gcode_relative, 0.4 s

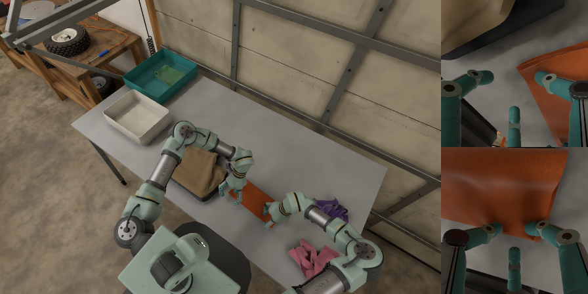R 444 -92 844, -15 27 -95, -52 -84 -16, 38, tips 0 -27 147, 23 12 146, -24 14 147. L 438 105 850, -34 0 -94, 94 -1 -34, 65, tips 0 40 147, 35 -20 147, -35 -21 147. Base. Camera 30 -130 1959, 45 33 -83, 58 -81 0

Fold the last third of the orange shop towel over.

T1 G91 G1 X-0.2 Y-0.3 Z0.0 A0.0 B0.0 C0.0 S43.3
T1 M100 (index) 1.3 2.4 0.1
T2 G91 G1 X0.1 Y0.5 Z0.1 A0.0 B0.0 C0.0 S67.0
T2 M100 (thumb) 0.0 1.1 -0.8
